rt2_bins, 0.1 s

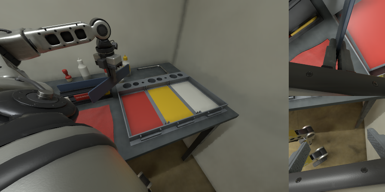R 378 -172 1046, 20 51 -84, 93 -36 0, 110. L 307 450 964, 1 0 -100, 29 -96 0, 5. Base. Head 42 42. Camera 102 56 1227, 55 50 -67, 67 -74 0

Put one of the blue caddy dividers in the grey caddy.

0 128 128 128 128 128 128 0 135 116 129 128 128 141 253 128 128 128 128 128
